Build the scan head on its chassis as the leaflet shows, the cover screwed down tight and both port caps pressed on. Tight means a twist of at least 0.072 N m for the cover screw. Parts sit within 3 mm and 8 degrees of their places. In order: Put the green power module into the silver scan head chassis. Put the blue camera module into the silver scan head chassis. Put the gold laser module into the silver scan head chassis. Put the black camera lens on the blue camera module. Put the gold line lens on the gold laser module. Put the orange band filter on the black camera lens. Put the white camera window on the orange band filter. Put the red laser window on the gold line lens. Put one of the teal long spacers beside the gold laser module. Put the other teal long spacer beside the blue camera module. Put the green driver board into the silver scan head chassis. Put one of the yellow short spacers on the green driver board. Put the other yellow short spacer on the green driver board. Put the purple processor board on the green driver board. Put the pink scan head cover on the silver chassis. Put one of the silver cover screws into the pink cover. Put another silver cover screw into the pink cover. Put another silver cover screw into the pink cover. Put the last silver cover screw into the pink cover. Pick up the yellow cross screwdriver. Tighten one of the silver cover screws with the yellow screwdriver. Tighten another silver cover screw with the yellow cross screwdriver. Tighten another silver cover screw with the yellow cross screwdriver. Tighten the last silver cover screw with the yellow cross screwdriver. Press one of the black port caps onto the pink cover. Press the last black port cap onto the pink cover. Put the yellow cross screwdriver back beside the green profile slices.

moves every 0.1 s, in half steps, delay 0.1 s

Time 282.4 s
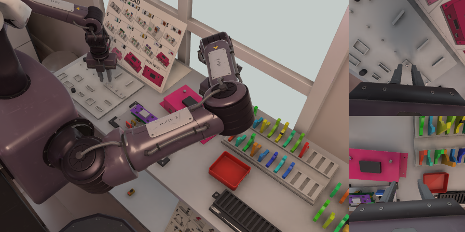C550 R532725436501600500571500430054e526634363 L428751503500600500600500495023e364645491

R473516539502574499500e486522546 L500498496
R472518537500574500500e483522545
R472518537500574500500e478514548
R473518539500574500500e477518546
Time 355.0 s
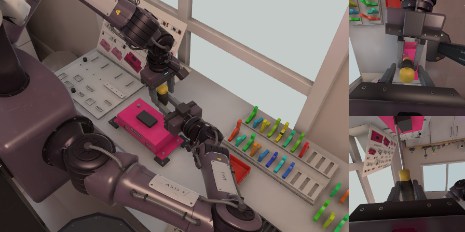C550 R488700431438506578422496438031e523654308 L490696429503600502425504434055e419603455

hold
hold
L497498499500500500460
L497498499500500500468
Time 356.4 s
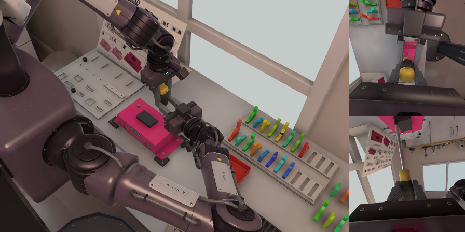C550 R488700431438506578422495438031e523654308 L490696429503600502425504434031e419603455

hold
R497500499
hold
R502500492
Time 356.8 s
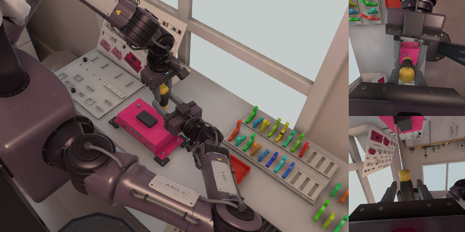C550 R488700431438506578422496438050e523654308 L490696429503600502425504434031e419603455

R511500478
R526500455
R541500433 L497498499499496498500
R549500422 L497498499499486498500e503500496
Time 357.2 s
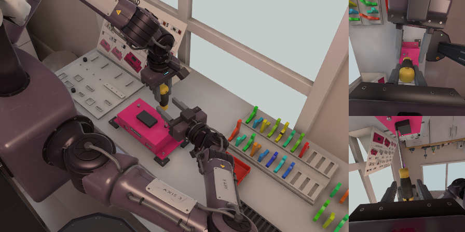C550 R493700424438506578422495438050e521654303 L490696429503600502426504433031e419603455

R552500418 L498498501502470499500
R551502416 L503498501502440499500
R553502417 L505500502500410500500
R551502421 L506500503500396500500
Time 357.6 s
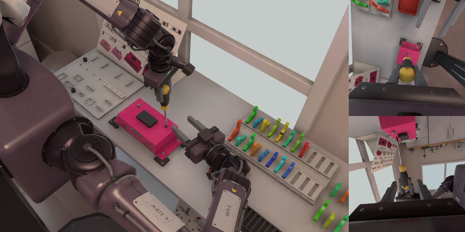C550 R505701405438506578422496438050e511653290 L491696429503600503453504412031e420604455

R546502428 L508498502502394499500e522516490
R532500449 L507498501502392499500e519504481
R515500469 L504498500501392497500e516500478
R502498487 L504498500501392497500e513498477
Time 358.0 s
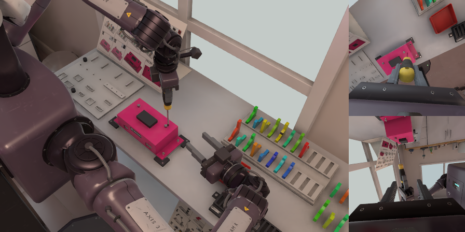C550 R514701392438506578422495438050e505652284 L493696429500600505532505405031e425607454

L505498502501392497500e516506483
R496498502 L507498501501392497500e517508484
L506500499501392497500e514506484
R497498499 L507498501501390497500e514508488
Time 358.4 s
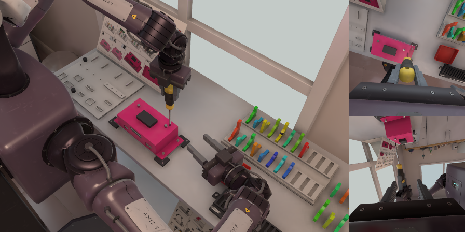C550 R514701391438506578422495438050e504652284 L495696430497600504591504459031e427608451

L506498499501390497500e513510491
L506498499501392497500e511506492
L507498501501392497500e509504491
L509498500500390496500e508510498
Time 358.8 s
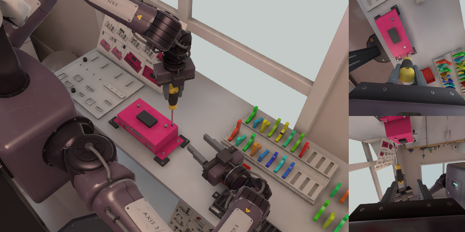C550 R514701391438506578422496438050e504652284 L498696429496600502592502540031e429609450

L508500498500392496500e507510501
L509504500500392496500e508512502
L507510501500394496500e509516504
L506530499500406496500e515530510
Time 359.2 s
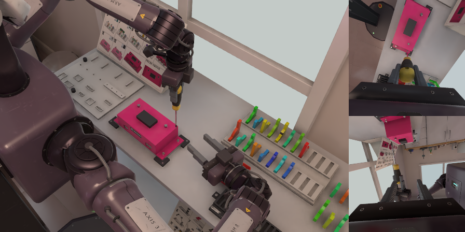C550 R514701391438506578422496438050e504652284 L501697429499600500533500594031e430610450

L504548500500424496500e519542515
L500560500499454498500
L498558501
L497542499500496500500
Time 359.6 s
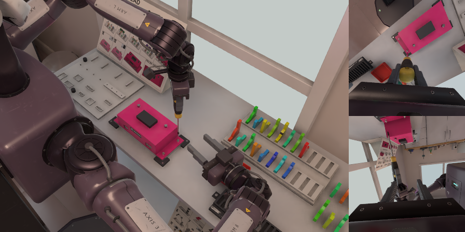C550 R515701391438506578422495438050e504652284 L502708430500600500487500599031e432618454

L496522497
L496508500
hold
hold
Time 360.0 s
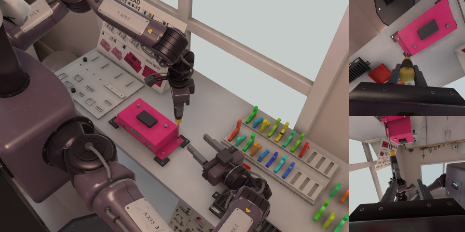C550 R514701391438506578422496438050e504652284 L502713429500600500486500599031e434622455

L496498500
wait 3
L496498500
hold
hold
L494502497500504500500
L494504494500506500500
hold
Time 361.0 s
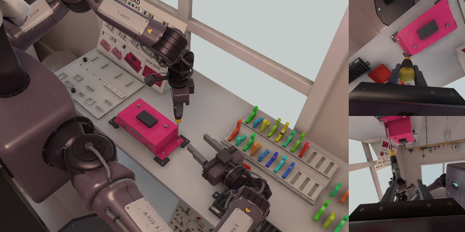C550 R514701391438506578422496438050e504652284 L502713429500600500487500599031e434622455

hold
hold
L497500499500504500500
L497500499500506500500
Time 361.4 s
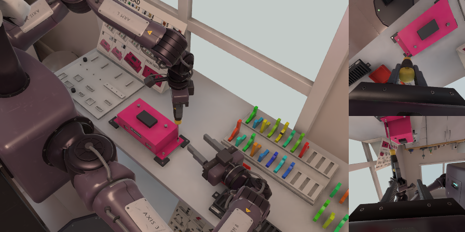C550 R514701391438506578422496438050e504652284 L502714429500600500489500599031e434622455

L496502497
L497502499
L496506500
L496508500
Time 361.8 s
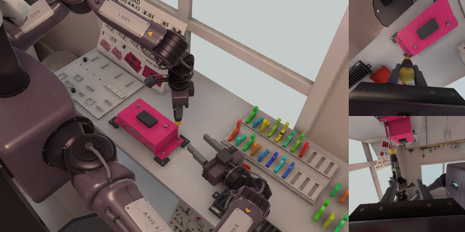C550 R514701391438506578422496438050e504652284 L502715429500600500491500600031e434622454

hold
hold
L495500498500548500500e501488488
L495500498500596500500
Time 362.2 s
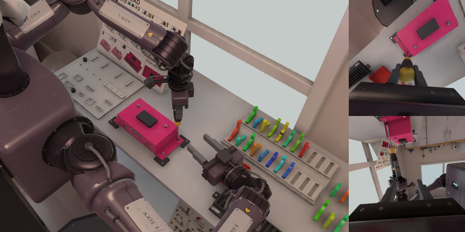C550 R514701391438506578422496438050e504652284 L502715429500600500496500600031e434623454

L493500499500612500500e497468477
L493500499500614500500
L494500501500614500500
L494500501500614500500
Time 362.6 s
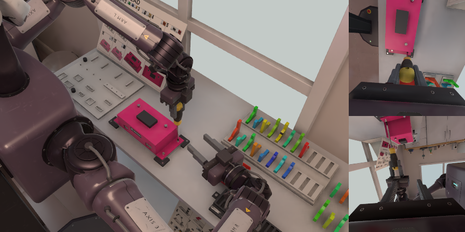C550 R514701391438506578422496438050e504652284 L501715429500600500572499569031e433616451

L495500503500614500500e502494490
L496500502500614500500e504506498
L497500504500614500500e504508500
L497500504500614500500e504504498
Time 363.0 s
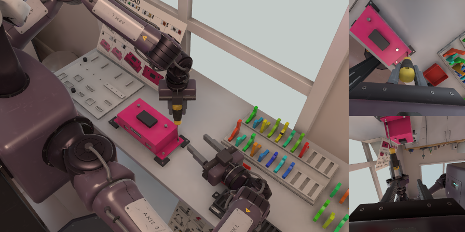C550 R514701391438506578422495438050e504652284 L501715429500600501599500489031e432613448

L497500504500614500500e505504497
L499500503500612500500e505506497
L499500503500614500500e507506496
L498500501500614500500e507506496
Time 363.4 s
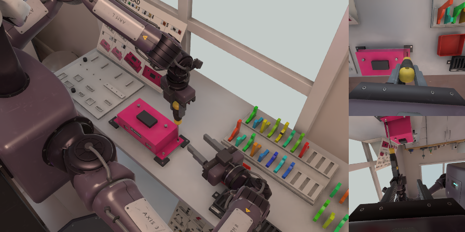C550 R514701391438506578422496438050e504652284 L501715430500600500557500418031e432613448

L500500500500614500500e507508496
L500500500500614500500e507510496
L500500500500612500500e506510499
L499500498500612500500e505508497
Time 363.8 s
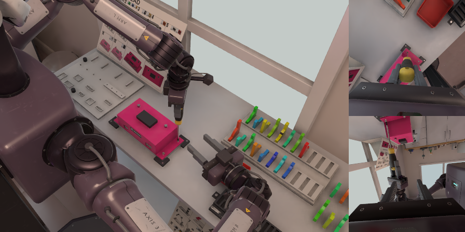C550 R514701391438506578422495438050e504652284 L502715430500600500473500404031e433613448

L499502498500614500500e506506494
L499502498500614500500e506504494
L498502496500614500500e506504494
L498500496500604500500e504504495
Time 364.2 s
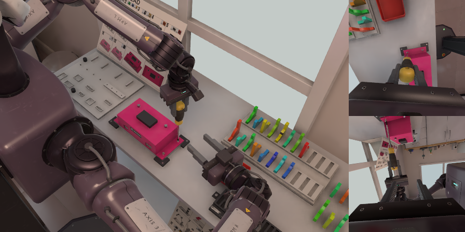C550 R514701391438506578422496438050e504652284 L502715430500600500409500458031e433614448

L497492499500560500500
L497484499500506500500
L496486502499448498500
L495492503499406498500
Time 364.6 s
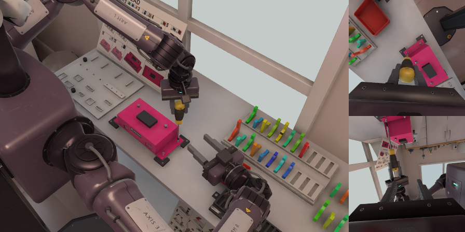C550 R515701391438506578422495438050e504652284 L503714429500600501401500485031e433613447

L495498503500390500500
L495500503500388500500
L494500501500388500500
L494498501499388498500e505526513
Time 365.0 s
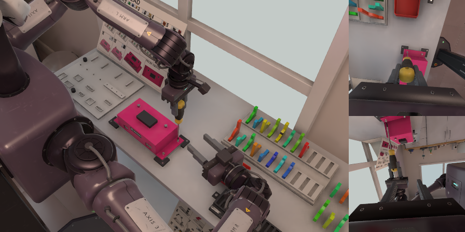C550 R514701391438506578422495438050e504652284 L502714430500600500444500417031e434619453

L493498499499388498500
L493498499500388500500e505516504
L493498499500388500500e505506497
L495498498500388500500e504502495
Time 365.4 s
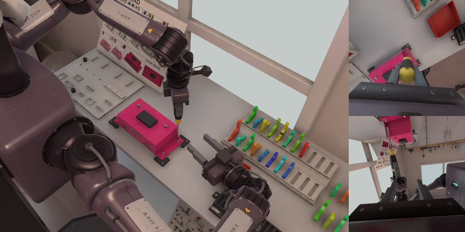C550 R514701391438506578422496438050e504652283 L502714430500600500526500403031e434624456

L495500498500388500500e505500493
L495500498500388500500e503500494
L494498497500388500500e503502496
L496496497499386498500e504502495
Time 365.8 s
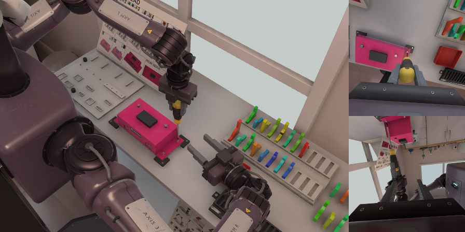C550 R515701391438506578422495438050e504652284 L501714430500600500590500456031e434623456

L496498497500386500500e503500494
L496500497500388500500e505502493
L498500496500388500500e506506494
L498498496500388500500e505502493
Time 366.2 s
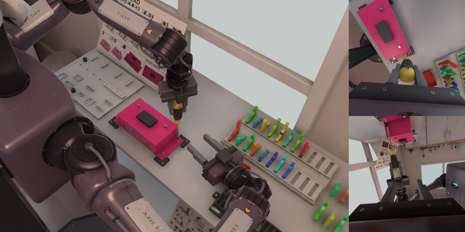C550 R514701391438506578422496438050e504652284 L501714429500600500592500539031e434623456

L497498499500386500500e505500493
L497498499500386500500e504504495
L499500498499388498500e506506494
L499498498499396498500e505508497
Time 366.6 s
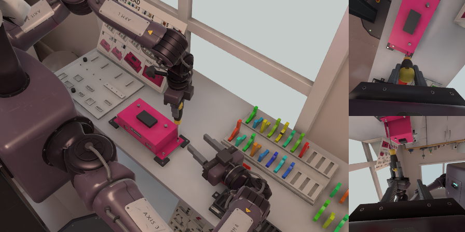C550 R514701391438506578422496438050e504652284 L502714429500600500530500595031e434624456

L497498499500434500500
hold
hold
hold
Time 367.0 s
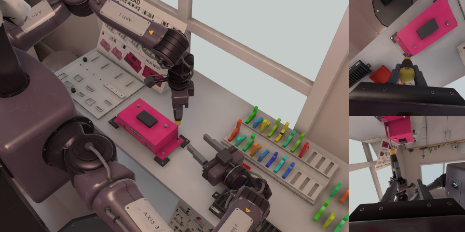C550 R514701391438506578422495438050e504652284 L502714429500600500491500600031e435625456

L496504500500514500500
L496508502500534500500
L496506500499568498500
L493502499499598498500e499474485
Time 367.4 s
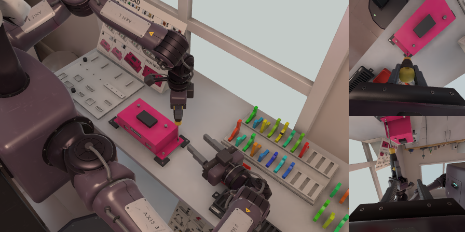C550 R514701391438506578422496438050e504652284 L502715429500600500510500600031e435625455

L493502499500612500500
L495502498500614500500
L496502500500614500500e498472474
L494502501500614500500
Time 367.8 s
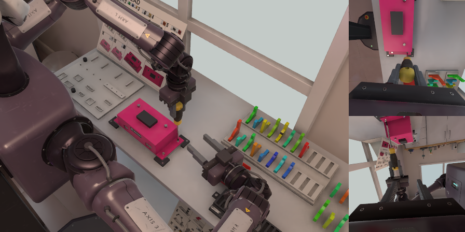C550 R514701391438506578422495438050e505652284 L501715429500600500581500559031e433618453

L494502501500614500500
L495502503500614500500e501490486
L496502502500614500500e504502495
L496502502500614500500e505506497
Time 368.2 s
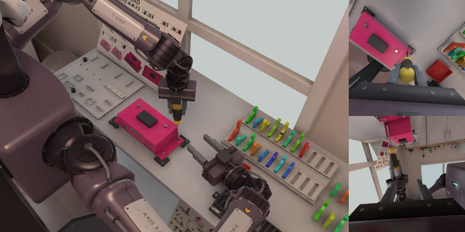C550 R514701391438506578422496438050e504652284 L501715430500600500597500477031e432613448

L496502502500614500500e505506497
L498502501500614500500e506508499
L498502501500614500500e506508499
L498502501500614500500e506508499
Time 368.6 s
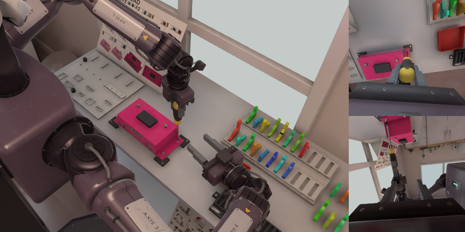C550 R514701391438506578422496438050e504652284 L501715430500600500545500411031e432613448

L500502500500612500500e506508499
L500502500500612500500e507508496
L500502500500614500500e504506495
L499502498499614498500e504504495
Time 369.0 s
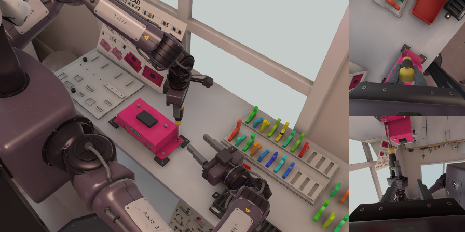C550 R514701391438506578422496438050e505652284 L502715430500600500462500408031e433614448

L499502498499614498500e504504495
L498502496500614500500e507508496
L498502496500614500500e506508499
L498502496498606501500e504508500
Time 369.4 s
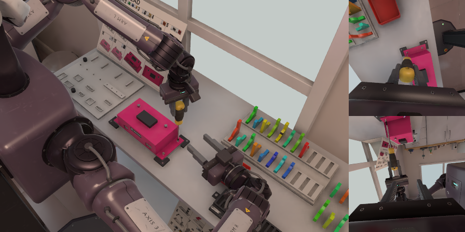C550 R514701391438506578422496438050e504652284 L502715430500600500405500469031e433614448

L496494497498560501500
L495486498499504498500
L494486501499448498500
L495494503500408500500
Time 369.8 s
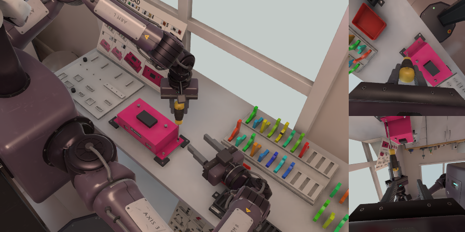C550 R515701391438506578422495438050e504652284 L502714429500600500400500498031e433613448

L496498502500390500500
L496498502500388500500
L494500501500388500500
L494500501500388500500
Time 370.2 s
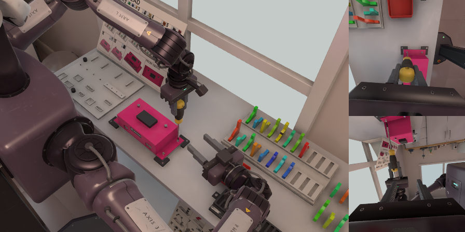C550 R515701391438506578422495438050e504652284 L502714430500600500434500425031e433619453

L495498498500388500500e506524508
L495498498500386500500e504510500
L495498498500388500500e503500496
L493498499500388500500e503500496
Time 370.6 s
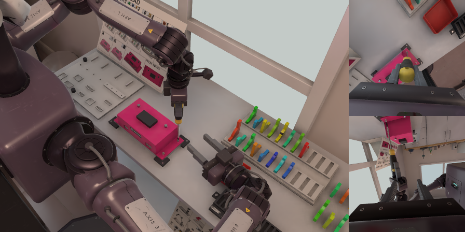C550 R514701391438506578422496438050e504652284 L502714430500600500513500401031e434624456

L494498501500388500500e503502496
L496500500500388500500e503502494
L495498498500388500500e503500494
L495498496500386500500e504504495
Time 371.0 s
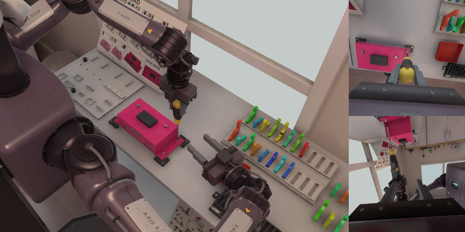C550 R514701391438506578422495438050e504652284 L501714430500600500583500445031e434623456

L496498497500388500500e504502495
L496500497500388500500e506504494
L496498497500388500500e505506497
L496498497500388500500e505502493
